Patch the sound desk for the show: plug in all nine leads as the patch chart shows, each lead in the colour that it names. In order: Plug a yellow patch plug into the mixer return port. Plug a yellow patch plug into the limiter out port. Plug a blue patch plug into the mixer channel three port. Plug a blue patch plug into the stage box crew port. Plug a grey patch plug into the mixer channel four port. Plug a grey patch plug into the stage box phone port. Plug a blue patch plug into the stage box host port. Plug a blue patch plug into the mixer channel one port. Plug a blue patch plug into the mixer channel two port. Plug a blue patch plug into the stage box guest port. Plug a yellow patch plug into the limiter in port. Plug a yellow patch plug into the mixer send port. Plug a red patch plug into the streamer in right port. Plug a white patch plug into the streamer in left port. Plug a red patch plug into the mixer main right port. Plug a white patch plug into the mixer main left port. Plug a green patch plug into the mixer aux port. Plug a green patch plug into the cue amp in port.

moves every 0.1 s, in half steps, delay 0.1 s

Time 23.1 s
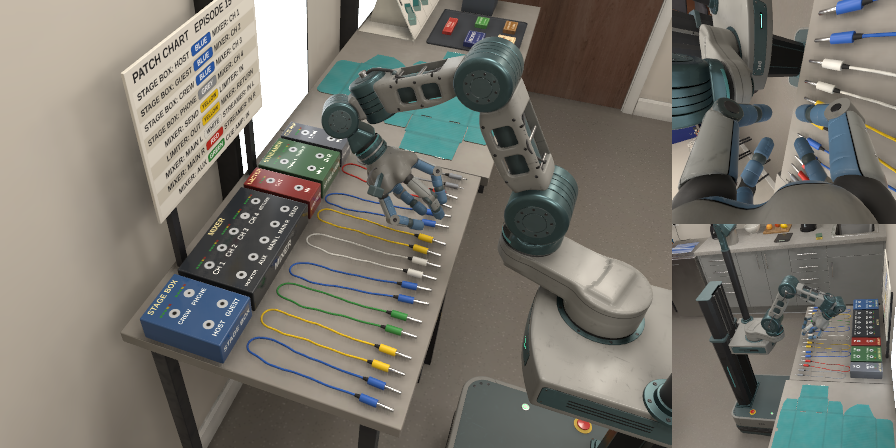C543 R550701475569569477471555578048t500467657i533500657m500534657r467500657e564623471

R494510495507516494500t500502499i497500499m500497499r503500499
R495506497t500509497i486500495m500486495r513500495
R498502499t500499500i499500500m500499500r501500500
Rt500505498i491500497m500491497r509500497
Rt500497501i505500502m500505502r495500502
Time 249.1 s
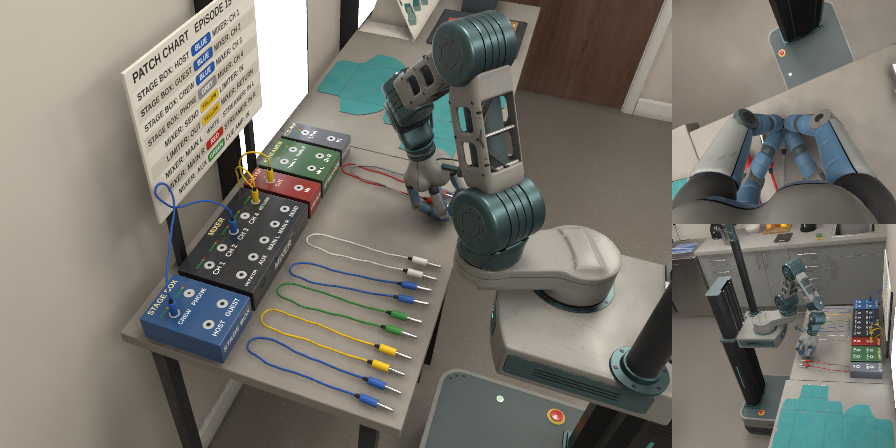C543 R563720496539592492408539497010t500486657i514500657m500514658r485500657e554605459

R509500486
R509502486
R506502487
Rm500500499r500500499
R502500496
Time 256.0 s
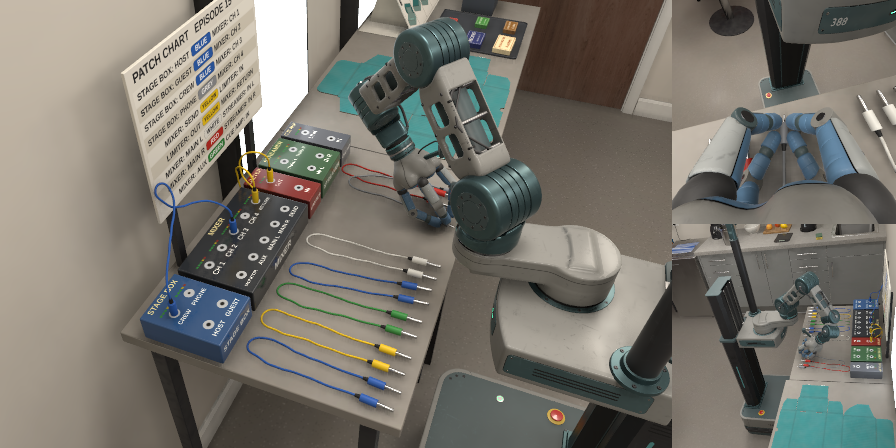C543 R562720493557572460418549472015t500485658i515500658m500518658r481500658e542618480

Rt500506500i495500500
Rt500506500i495500500
Rt500506500i494500500
Rt500503498i496500498m500497499r503500499
R500500500t500507496i491500495m500491497r509500497
Rt500510494i486500492m500486494r514500494
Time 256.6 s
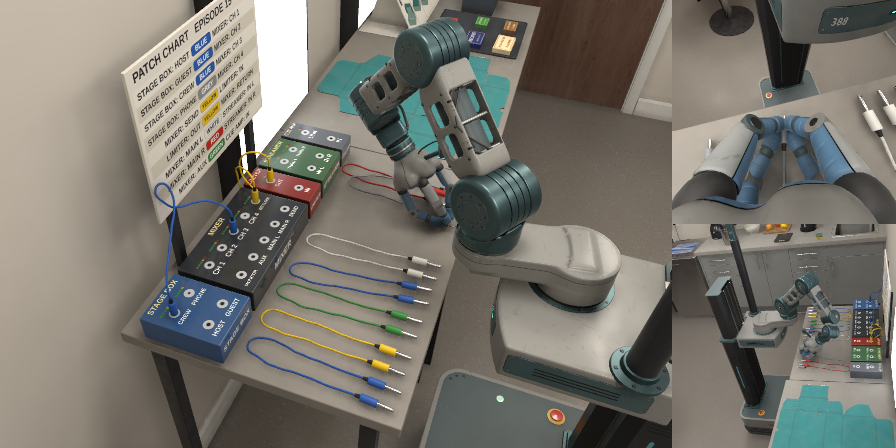C543 R562720493557572460418549472009t500490659i511500659m500518658r482500658e542618480

R500502500t500510495
hold
hold
hold
hold
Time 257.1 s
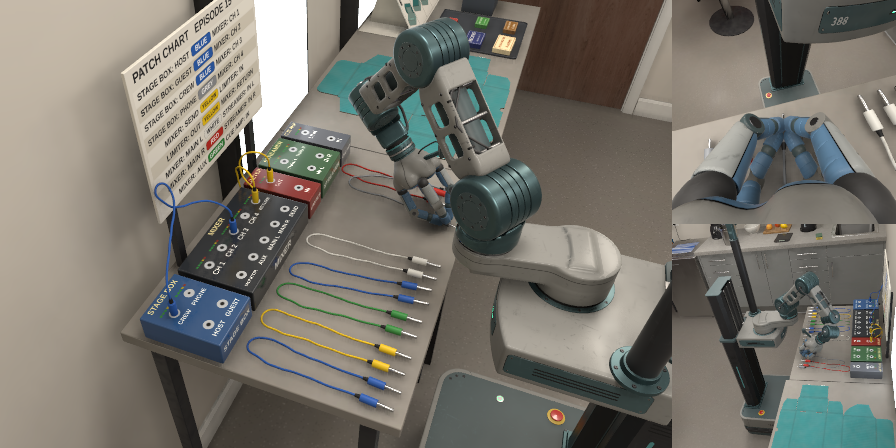C543 R562720493557572460418549472002t500491658i510500658m500513656r486500657e541618480

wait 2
R500498500t500508496i488500494m500492497r509500496
Rt500502497i494500496m500496498r505500498
R503498499t500492499i505500498m500505500r497500500
R503498499t500489500i509500499m500507501r494500501
R500498500m500508501r494500501
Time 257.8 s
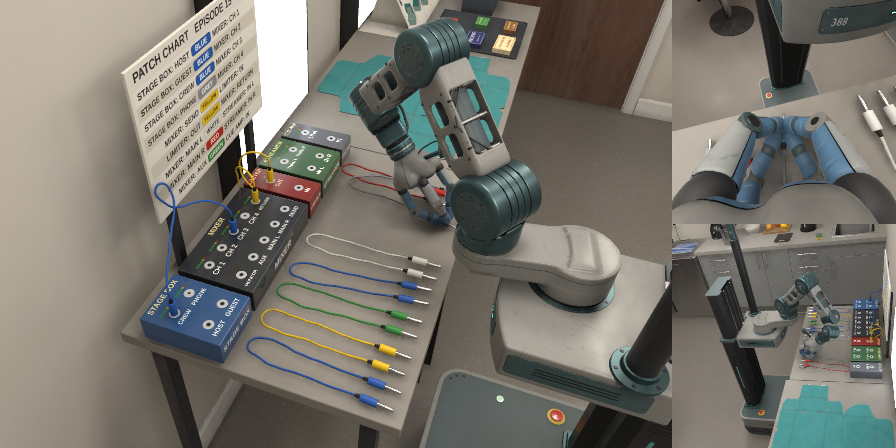C543 R562720493557572460418549472009t500487657i513500657m500515656r485500657e542618480

Rm500506501
Rr498500500
Rm500501500
Rm500499500
hold
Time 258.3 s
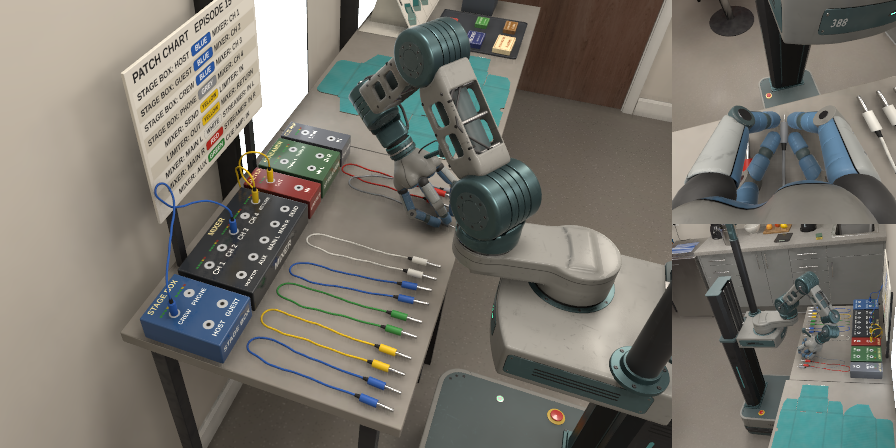C543 R562720493557572460418549472023t500480658i519500657m500521657r480500658e542618480

hold
Rt500501500m500499500r501500500
Rt500504498i495500498m500495498r505500498
Rt500502500i498500500m500497500r503500500
Rt500503498i496500498m500496498r504500498
Rt500505498i493500497m500493497r507500497
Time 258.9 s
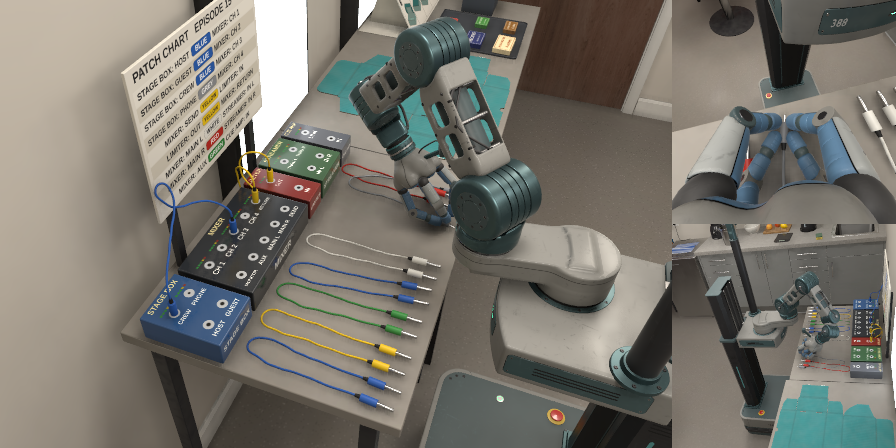C543 R562720493557572460418549472016t500483657i517500657m500518657r482500657e542618480

R500502500t500500501i501500501m500500501r500500501
Rr498500502
Rm500504502r496500502
Rt500499500m500503502r496500502
Rm500503502
Rr497500502
Rm500502501r497500501
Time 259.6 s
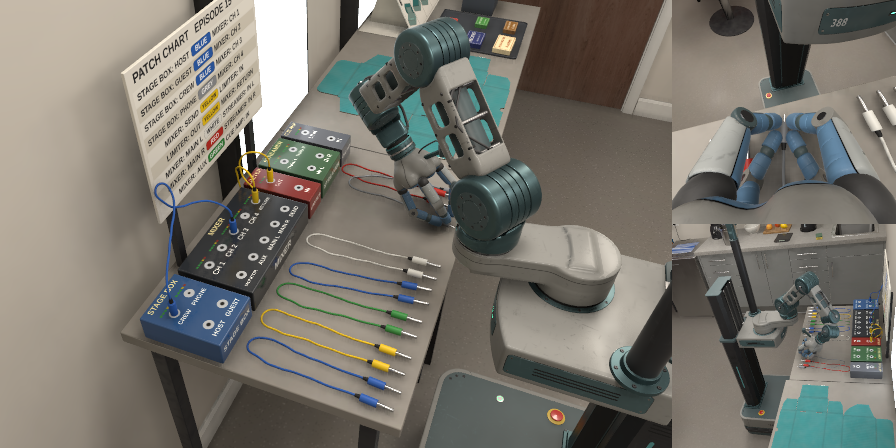C543 R562720493557572460418549472016t500483657i517500657m500518658r483500658e542618480

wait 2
Ri499500500m500498500r501500500
Rt500504499i495500498m500493497r508500497
Rt500507497i490500495m500488494r512500494
R501502498t500507497i490500495m500487494r513500494
hold
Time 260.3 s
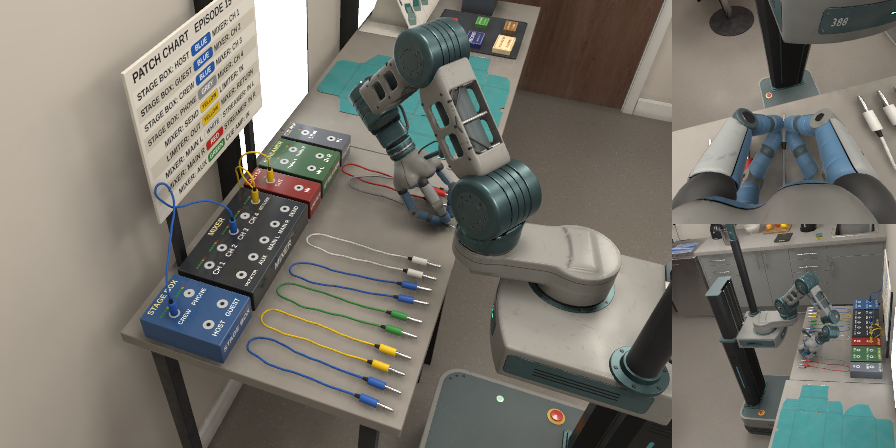C543 R562720493557572460418549472007t500488656i511500655m500514656r486500656e542618480

hold
Rt500496502i505500503m500502501r499500501
hold
Rm500503502r498500502
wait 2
R500502500t500497500i503500500m500506501r495500501
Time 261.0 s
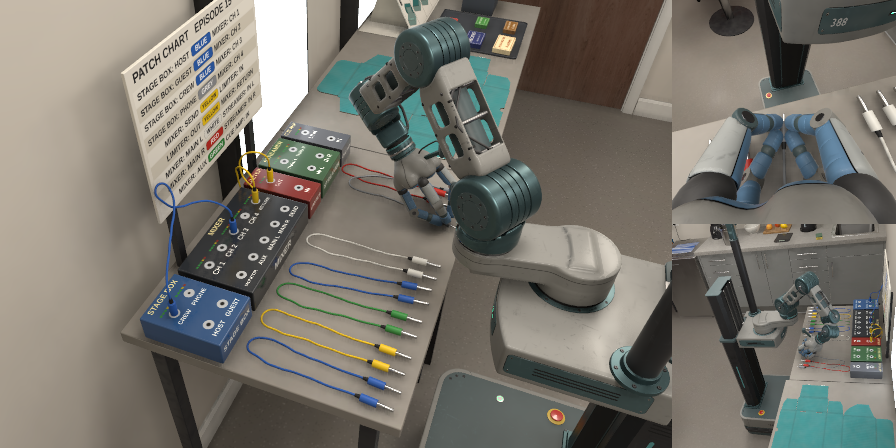C543 R562720493557572460418549472011t500485657i515500657m500515657r485500657e542618480

R500500500t500494500i506500500m500509501r491500501
Rm500510501r491500501
Rm500507500r492500501
Rm500502500r498500500
R502500501
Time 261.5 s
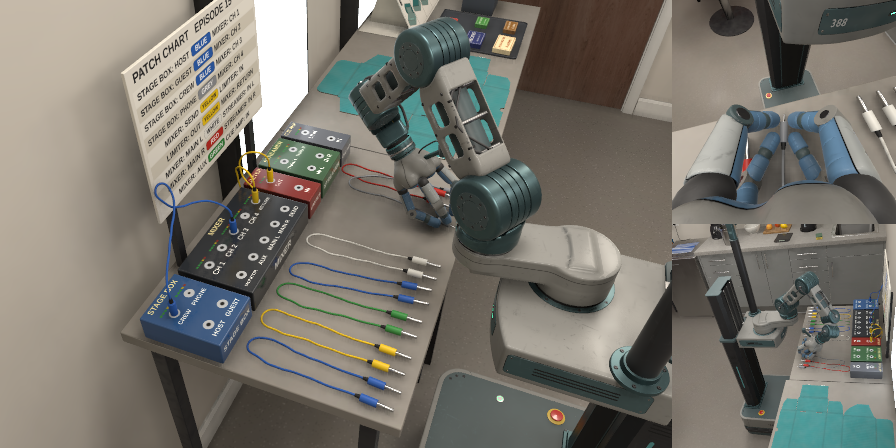C543 R562720493557572460418549472024t500479657i520500657m500522658r478500658e542618480

hold
R500502500
Rm500499500
R500504500
Rr499500500
Rr499500500
Rr499500501
Rm500501501
hold
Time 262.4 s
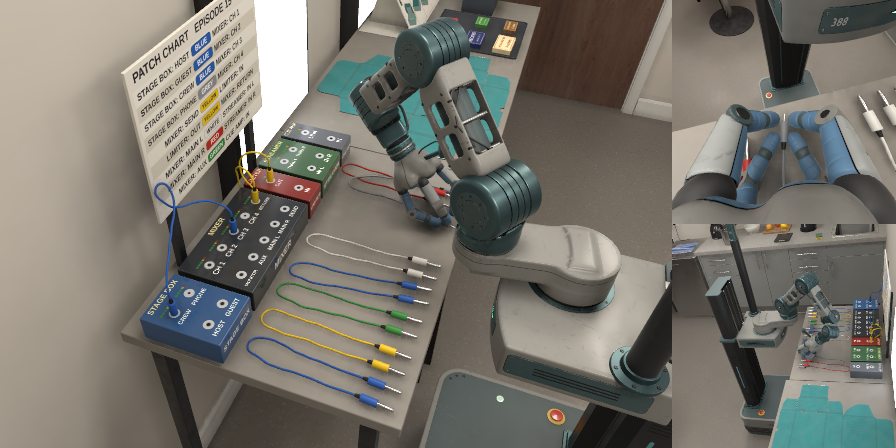C543 R562720493557572460418549472023t500479657i521500657m500520657r479500657e542618480

hold
Rm500502501r498500501
R500504500t500504500i496500500m500497500r503500500
hold
Rt500500499i499500500m500499500r501500500
Rt500502498i495500497m500494497r505500497
Rt500506497i489500494m500488494r512500494
Rt500509496i485500492m500484491r516500491
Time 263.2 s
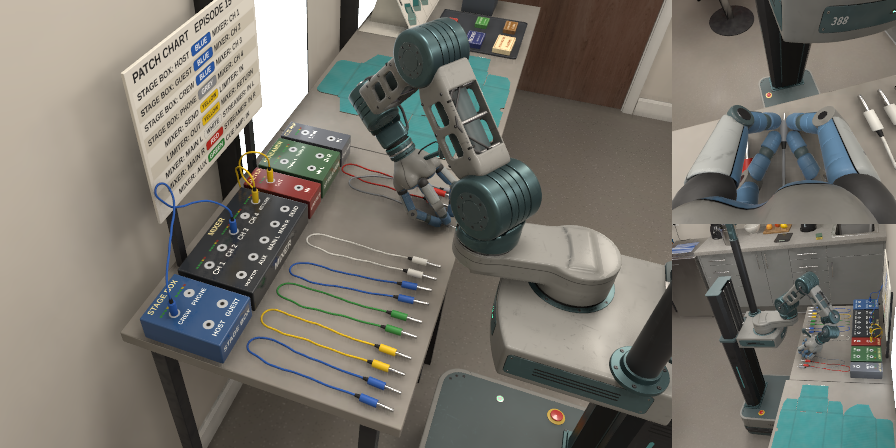C543 R562721493557572460418549472016t500482656i516500656m500517657r482500657e542618480

Rt500508496m500484491r516500491
Rm500484492r516500492
Rt500504498
hold
hold
Ri494500497
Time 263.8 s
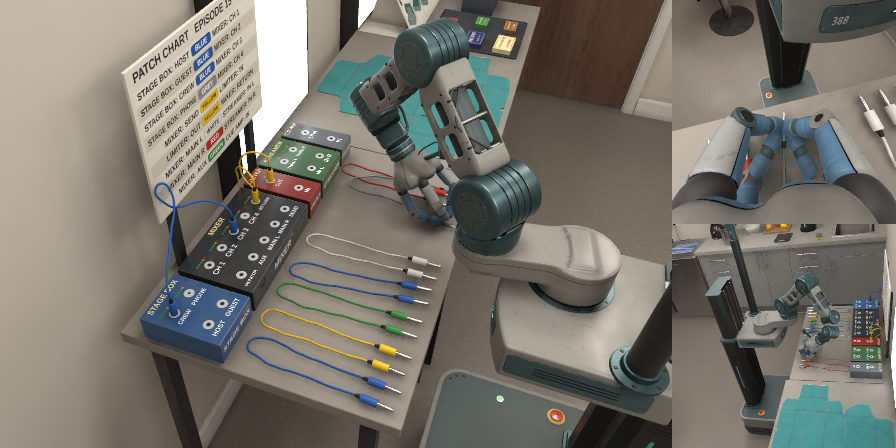C543 R562721493557572460418549472009t500488653i508500652m500516656r484500656e541618480

hold
hold
hold
hold
hold
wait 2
